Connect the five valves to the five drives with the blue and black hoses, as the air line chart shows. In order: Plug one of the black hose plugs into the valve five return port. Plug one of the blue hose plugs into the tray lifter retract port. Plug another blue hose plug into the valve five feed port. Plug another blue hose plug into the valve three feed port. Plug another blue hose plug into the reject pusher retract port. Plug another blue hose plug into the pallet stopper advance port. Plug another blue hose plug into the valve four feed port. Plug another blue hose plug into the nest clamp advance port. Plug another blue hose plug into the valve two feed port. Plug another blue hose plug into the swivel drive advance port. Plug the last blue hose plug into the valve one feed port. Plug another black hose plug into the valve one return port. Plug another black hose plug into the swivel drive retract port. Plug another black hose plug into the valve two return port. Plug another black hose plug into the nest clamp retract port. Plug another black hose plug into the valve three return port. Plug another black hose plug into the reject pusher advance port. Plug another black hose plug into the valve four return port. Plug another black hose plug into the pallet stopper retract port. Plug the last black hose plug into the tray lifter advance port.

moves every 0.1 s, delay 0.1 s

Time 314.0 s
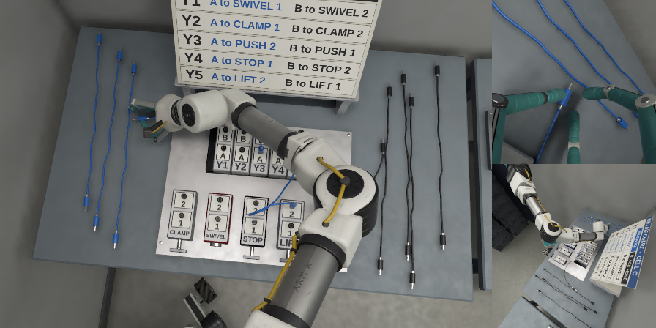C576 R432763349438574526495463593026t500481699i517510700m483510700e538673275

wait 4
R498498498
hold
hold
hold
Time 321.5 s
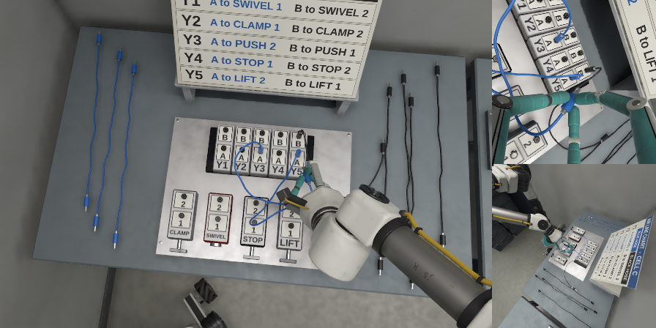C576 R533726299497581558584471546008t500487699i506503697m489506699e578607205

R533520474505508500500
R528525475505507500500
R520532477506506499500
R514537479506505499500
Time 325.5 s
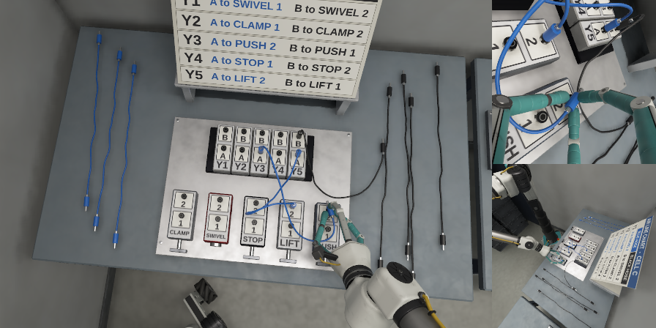C576 R549756284491569572582464545013t500486699i510506698m488507699e582640176

R499502500
R499503500t500499500i494495498
Ri493495498
hold
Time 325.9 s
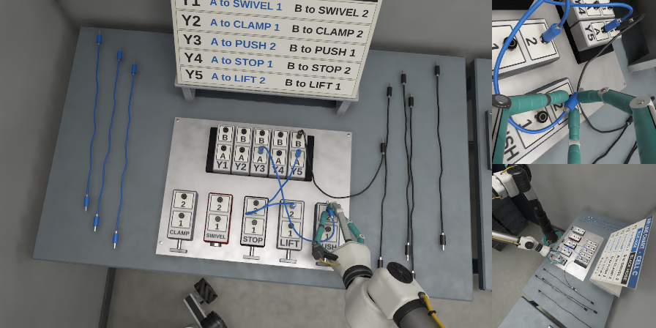C576 R549756284491569572582464545015t500485699i510505698m487508699e582640176

Ri492495497
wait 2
Rt500501501i500500501m502499501
Rt500501500i499500501m502499500
Rt500505498i494497498m508495497
hold
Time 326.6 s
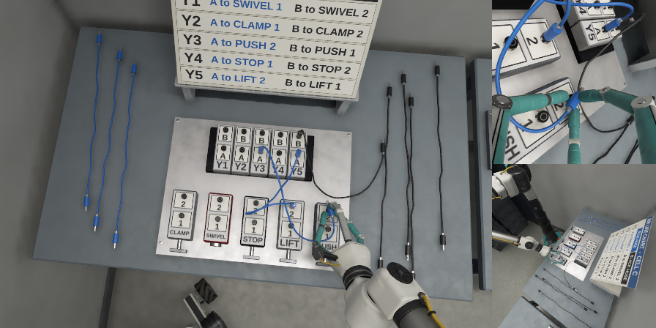C576 R549756284491569572582464545015t500486699i512507699m488507699e582640176

R498501501i492495498m505497498
Rt500503500i491494498m505497498
Rt500504499i489494497m507496497
Rt500505499i487493496m508495497
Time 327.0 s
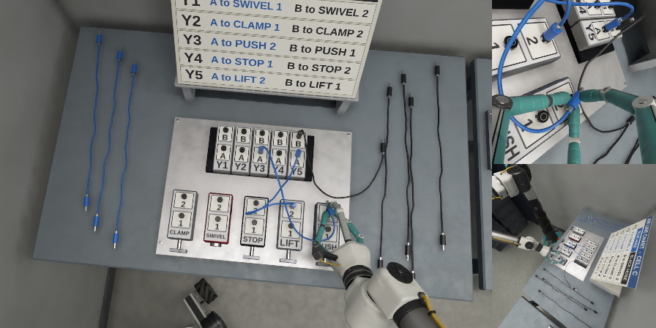C576 R549756284491569572582464545011t500489698i512507698m491505698e582640176

R498500500t500506498i486492495m509495496
R498498500i484491495m510494496
R498496500t500507497i483490493m511494495
R499493500t500509497i482490493m513493495
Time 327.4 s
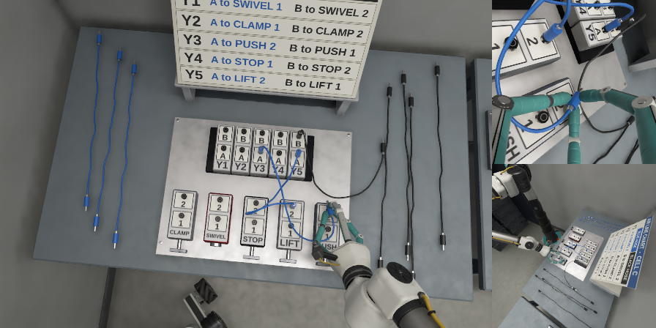C576 R549756284491569572582464545010t500489698i512507698m492505698e582640176

R498490500499501500500t500510496i482490492m514493494
R498488500498503500500t500505498i489493496m508497497
R497488500497506500500i490493496m508498497
R497486500494510500500m509498497
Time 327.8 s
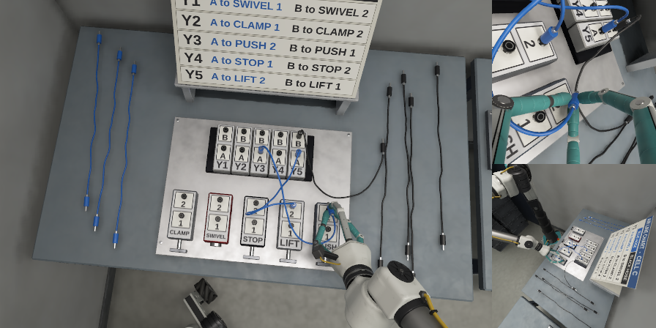C576 R549753284492570571582465544007t500490697i509506698m492503697e582637176

R497484501492513501500
R496484502490515501500
R496487503490516501500
R496489504490516501500
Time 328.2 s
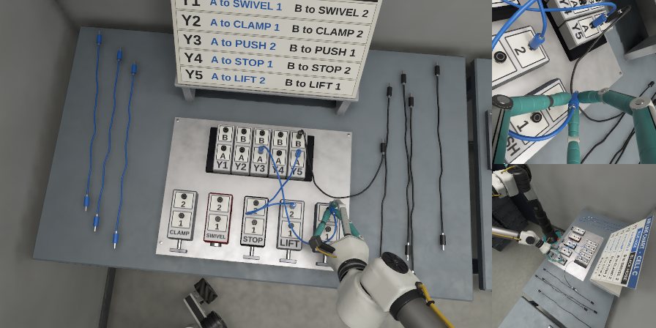C576 R549749284501576565588469535007t500490697i510506698m492504697e582631181

R496490504490516501500
R497491504490515501500
R496492504490515502500
R497493505489514502500
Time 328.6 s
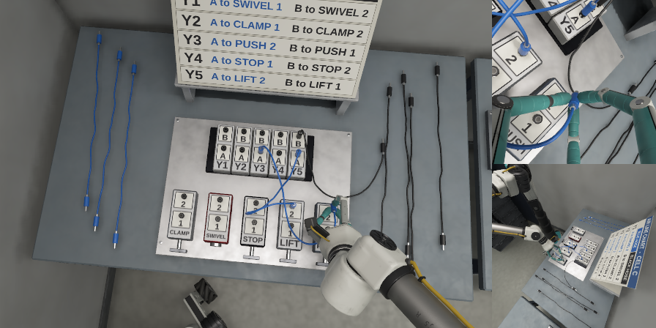C576 R549746285511583555594474522007t500490697i510506698m492504697e583628190

R497494504488512502500
R498495505486509503500i490492495m508498497
R498497504484507504500
R499498505483505506500
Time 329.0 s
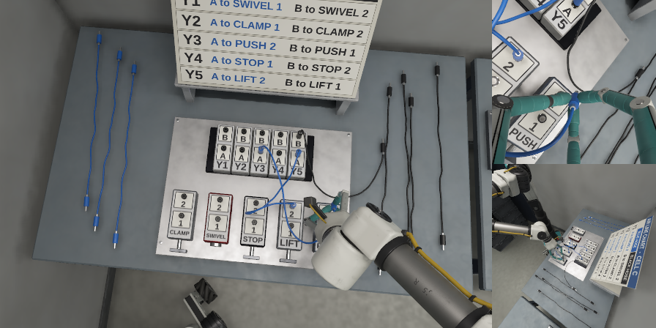C576 R549745285516590540597478511007t500490697i510506698m492504697e583625200

R499499504483504506500
R499499505483503507500
R499499505483503507500
R500499505483503507500
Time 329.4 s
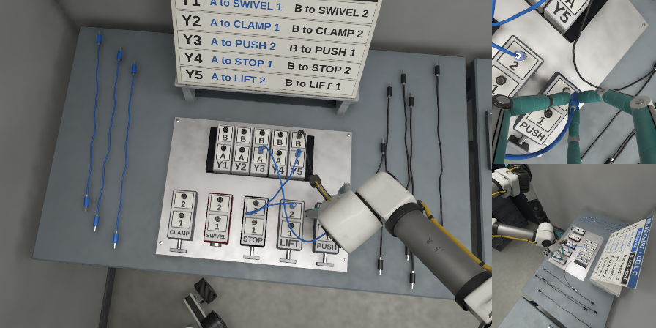C576 R549745285511597521599487509007t500490697i510505698m493504697e581622210

R500499505483504506500e498512525
R499499504483504506500
R499500504483504506500
R499500505483503506500
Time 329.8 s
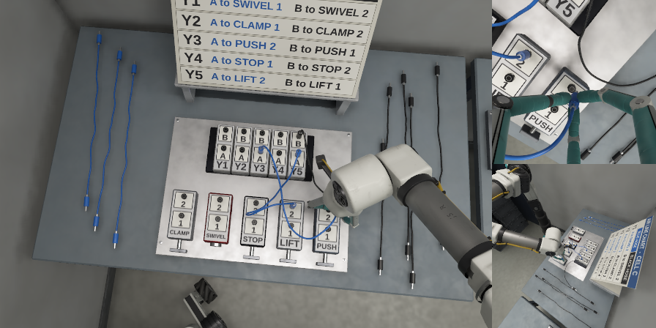C576 R549746286504600500600496506007t500490697i510505698m493504697e580624219

R500501505483503506500
R500503504484503506500
R500504502486503505500
R499504501489502504500i488493495m507498498
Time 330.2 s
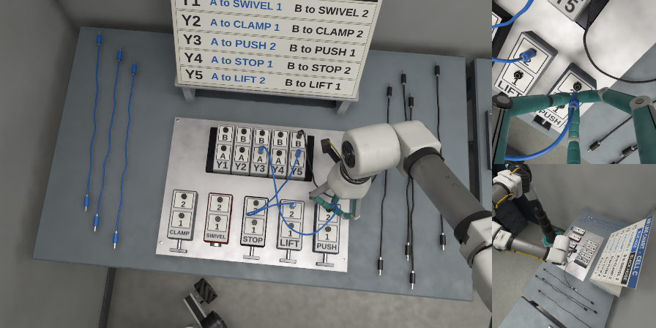C576 R548746286496598480600504503007t500490697i510505698m493504697e579629228

R499504500493501503500
R499502500496501501500
hold
hold
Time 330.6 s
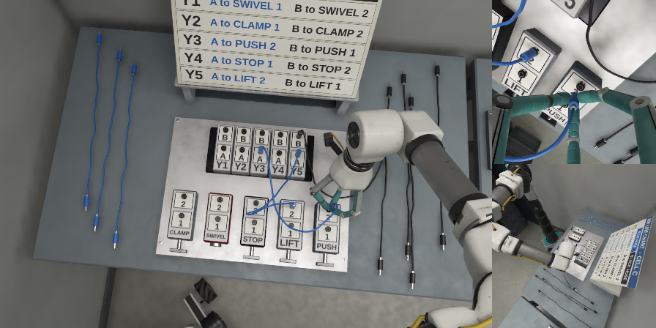C576 R548748286492595470600509500007t500490697i510505698m492504697e577631234

R500499499500500500500
hold
hold
hold
